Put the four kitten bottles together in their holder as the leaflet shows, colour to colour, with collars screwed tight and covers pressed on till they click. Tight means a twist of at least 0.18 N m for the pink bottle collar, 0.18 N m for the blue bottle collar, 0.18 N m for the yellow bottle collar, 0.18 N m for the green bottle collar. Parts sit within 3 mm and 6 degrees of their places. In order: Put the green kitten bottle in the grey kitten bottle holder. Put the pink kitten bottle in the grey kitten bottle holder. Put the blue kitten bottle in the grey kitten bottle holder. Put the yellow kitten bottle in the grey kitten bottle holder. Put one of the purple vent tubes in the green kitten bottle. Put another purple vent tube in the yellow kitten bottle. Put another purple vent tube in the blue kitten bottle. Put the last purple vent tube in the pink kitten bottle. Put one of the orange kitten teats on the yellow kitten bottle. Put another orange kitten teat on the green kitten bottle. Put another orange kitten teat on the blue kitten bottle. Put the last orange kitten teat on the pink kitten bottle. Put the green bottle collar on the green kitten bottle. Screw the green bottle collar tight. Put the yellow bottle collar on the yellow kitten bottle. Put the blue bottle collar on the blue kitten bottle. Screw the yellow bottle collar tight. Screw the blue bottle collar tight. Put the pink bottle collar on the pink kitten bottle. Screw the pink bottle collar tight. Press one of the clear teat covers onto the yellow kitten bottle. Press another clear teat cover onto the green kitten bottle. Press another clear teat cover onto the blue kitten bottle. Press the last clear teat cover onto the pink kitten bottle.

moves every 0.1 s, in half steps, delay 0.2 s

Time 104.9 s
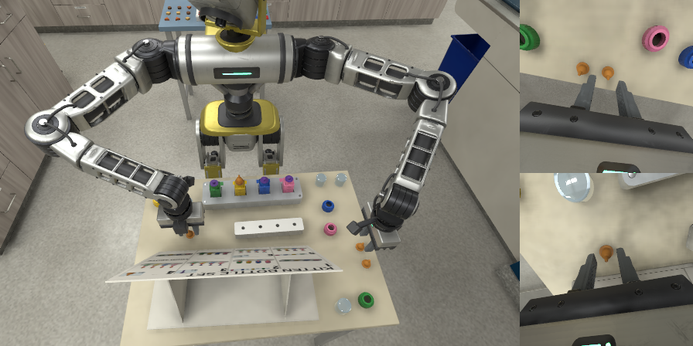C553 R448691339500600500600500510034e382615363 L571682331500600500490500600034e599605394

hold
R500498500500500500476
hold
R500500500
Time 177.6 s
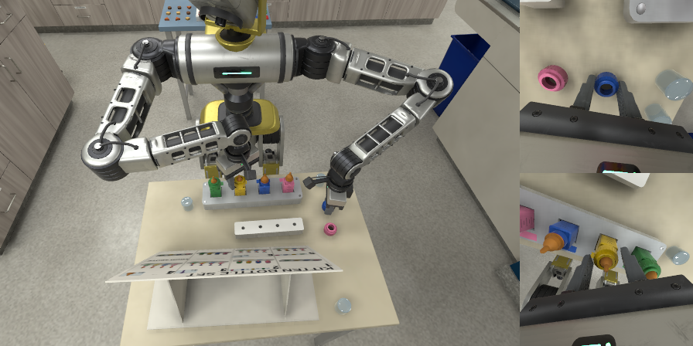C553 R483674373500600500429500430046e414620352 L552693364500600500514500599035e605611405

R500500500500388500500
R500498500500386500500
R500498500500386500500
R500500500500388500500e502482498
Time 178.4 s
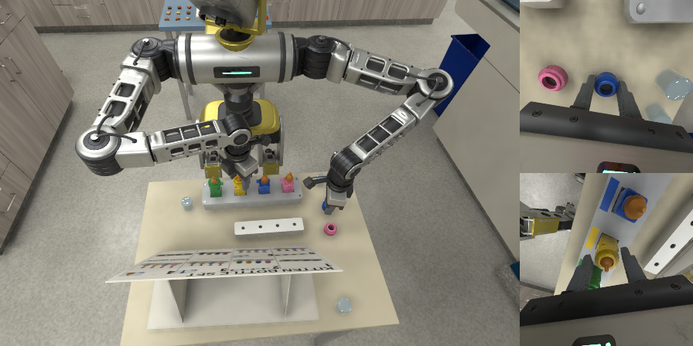C553 R483674373500600500576500435046e414614351 L552693364500600500514500599035e605611405

R500500500500388500500
R500500500500400500500
R500500500500420500500
R500500500500448500480
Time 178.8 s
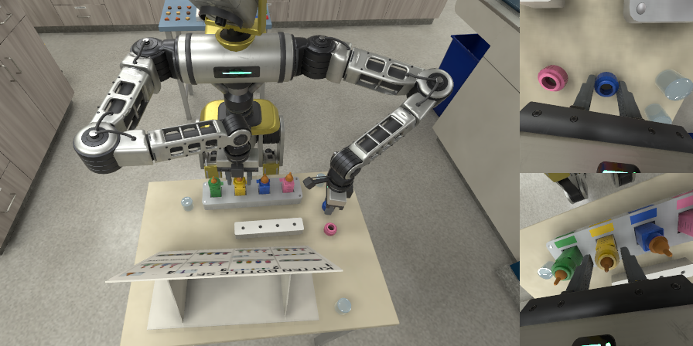C553 R483674373500600500599500511046e414612350 L552693364500600500514500599035e605611405

R500500500500476500500
hold
hold
R500500500500520500500
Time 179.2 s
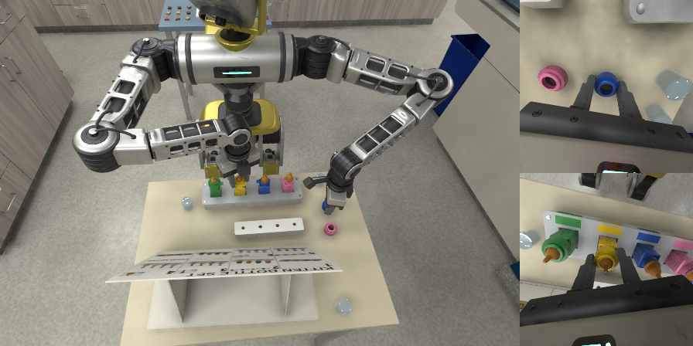C553 R483674373500600500586500551035e415611350 L552693364500600500514500599035e605611405

R500500500500554500500
R500500500500584500500
R500500500500602500500
R500500500500610500500e496508500
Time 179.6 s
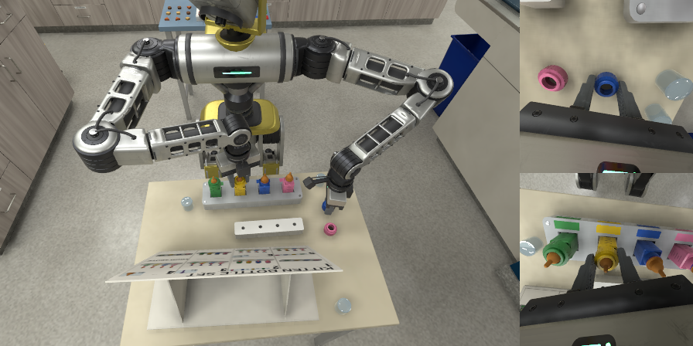C553 R483674373500600500594500535035e415611350 L552693364500600500514500599035e605611405

R500500500500612500500
R500502500500614500500
R500500500498614500500
R498500500498614500500
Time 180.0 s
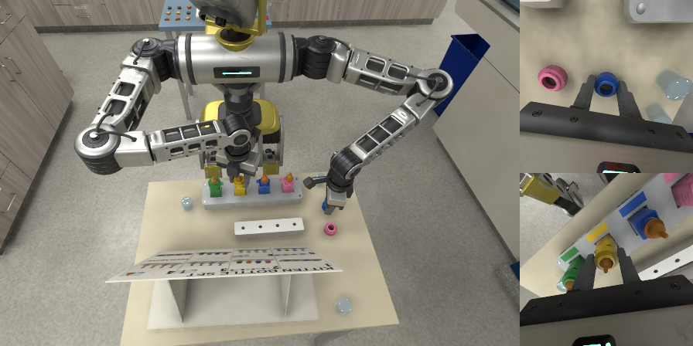C553 R483674373500600500591500459035e414613351 L552693364500600500514500599035e605611405

R498500500500612500500
R498500498500612500500
R498502500500614502500e500506500
R500502500500614502500
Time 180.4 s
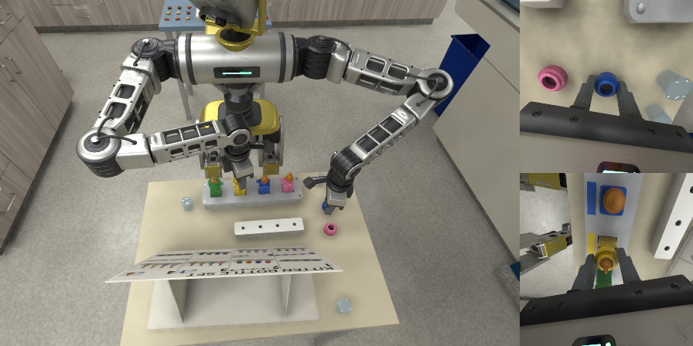C553 R483674373501600500531500405035e414617351 L552693364500600500514500599035e605611405

R500502500500612502500
R498502500500612502500
R498502500500614500500
R498502500500612500500
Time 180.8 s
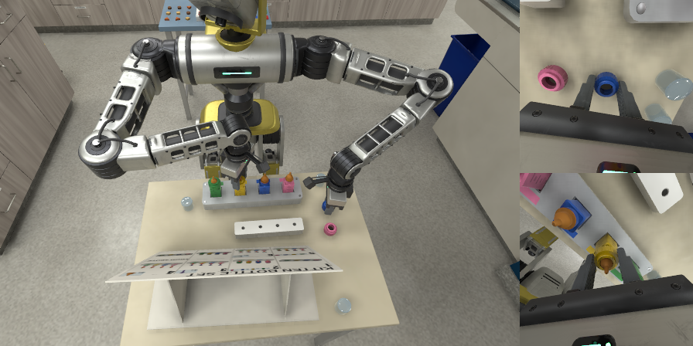C553 R483674373500600500451500413035e414619351 L552693364500600500514500599035e605611405

R498502500500610502500
R498502500500596502500
R498502500500574502500
R498502500500554502500
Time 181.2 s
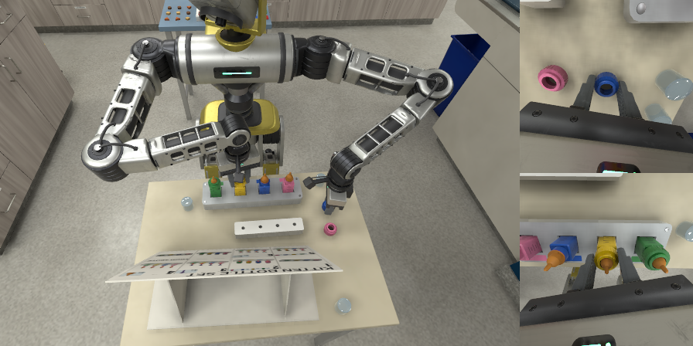C553 R483674373501600500403501477035e413623352 L552693364500600500514500599035e605611405

R498502500500540502500
R498502500500534502500
R498500500500532502500
R498502500500530502500
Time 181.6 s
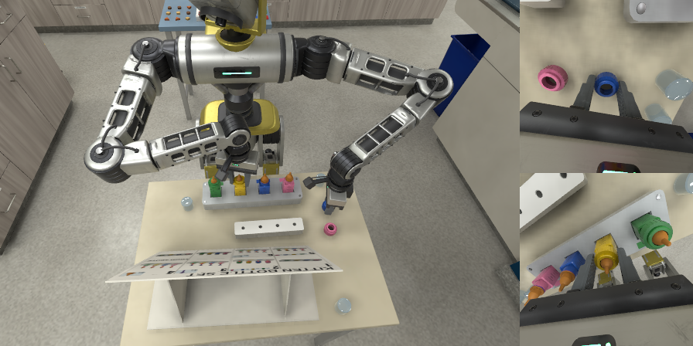C553 R483674373501600500402501521035e413625353 L552693364500600500514500599035e605611405

R498502500502530502500
R498502500502532502500
R498502502500532502500
R498500502500532502500
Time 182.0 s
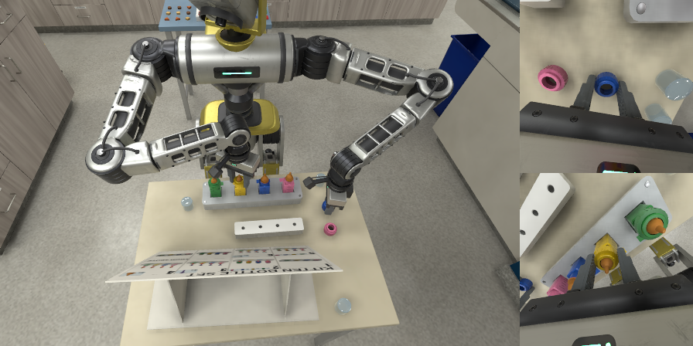C553 R483674373501600500409501542035e413626353 L552693364500600500514500599035e605611405

R498500502502532502500
R500500500500494500500
hold
hold
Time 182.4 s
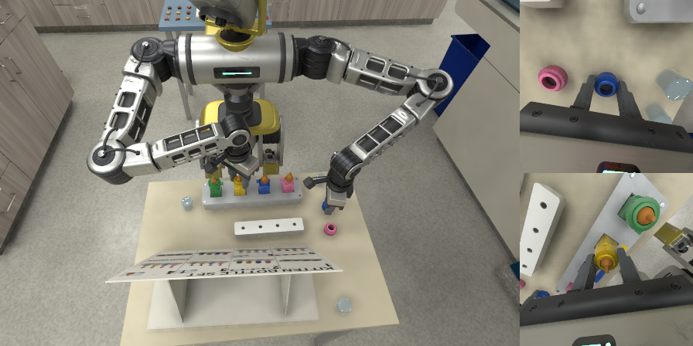C553 R483674373501600500421500562035e413627353 L552693364500600500514500599035e605611405

hold
hold
R500500500500500500517 L492484498500492500500
L480466499500480500500
R500492500 L460452500500460500500
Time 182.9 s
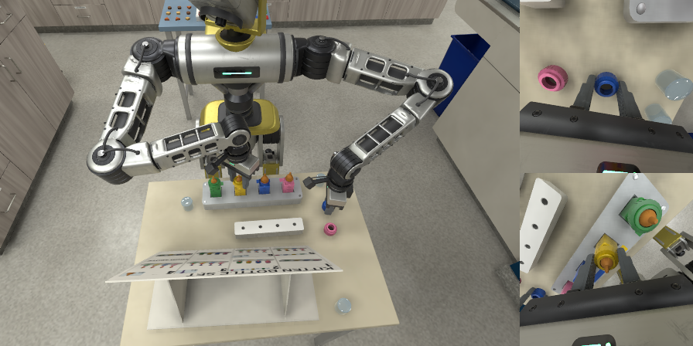C553 R483674373501600500417501555035e413627353 L552693364500600500514500599035e605611405

R500480500 L444448501500440500500
R496464498 L436450499500426500500
R488454497 L436458501500422500500
R464456492e464452498 L440462503500422500500e471486449
